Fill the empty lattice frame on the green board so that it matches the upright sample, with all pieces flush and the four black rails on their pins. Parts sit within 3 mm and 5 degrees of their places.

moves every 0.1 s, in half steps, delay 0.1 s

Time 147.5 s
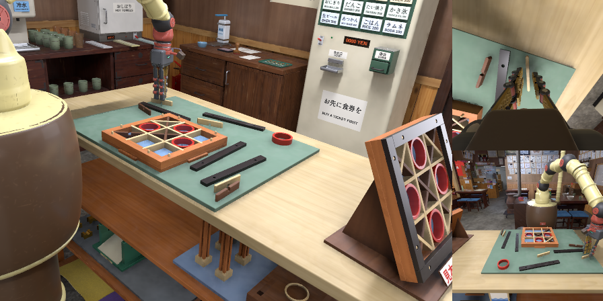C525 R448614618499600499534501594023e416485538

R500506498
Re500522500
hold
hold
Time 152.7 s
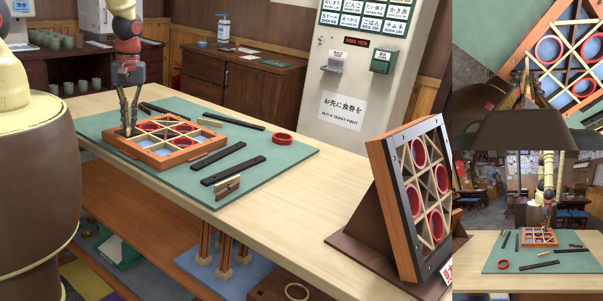C525 R439607521500600500600500508007e408445484

hold
hold
hold
hold
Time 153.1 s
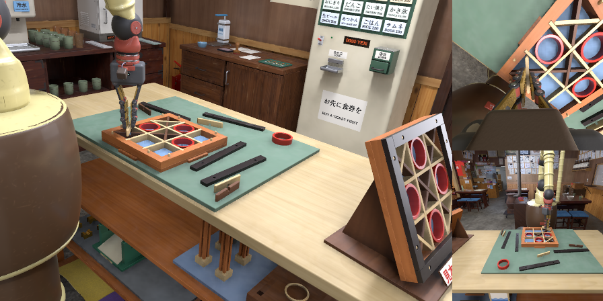C525 R439607521500600500600500508007e408445484

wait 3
R498500498
R498504498
R498504498502500500500
R500504498
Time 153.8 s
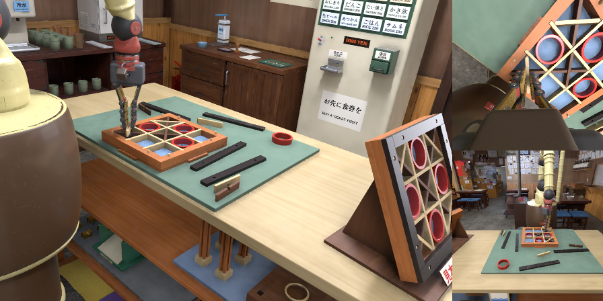C525 R438608521500600500600500508007e408445485

R500504496
R500504496
R500502498
hold
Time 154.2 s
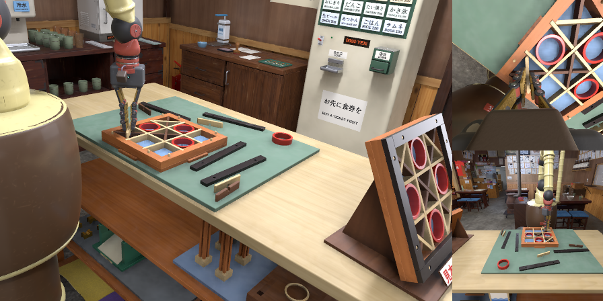C525 R438609521500600501600500508007e409446485

hold
hold
R500504496
R500512496
R500510498
